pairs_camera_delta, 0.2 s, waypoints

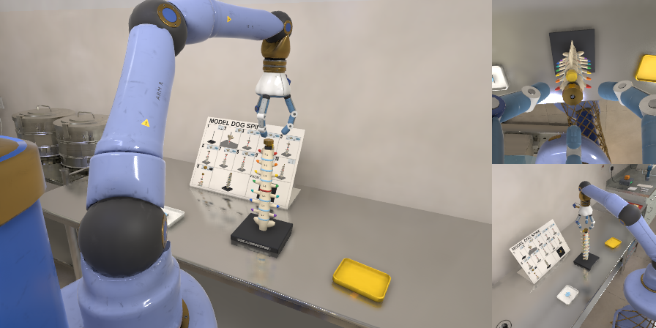R 67 -95 811, -3 94 35, 51 32 -80, 60, tips 0 -38 146, 33 19 146, -33 19 146. Base. Camera 525, 4 -94 -35

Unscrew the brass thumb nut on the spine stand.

position x=-1 y=+4 z=+1 rotation rx=-0.3 ry=+8.9 rz=+3.3 grip=+1 thumb thumb_x=+0 thumb_y=+0 thumb_z=+0 index index_x=+0 index_y=+0 index_z=+0 middle middle_x=+0 middle_y=+0 middle_z=+0
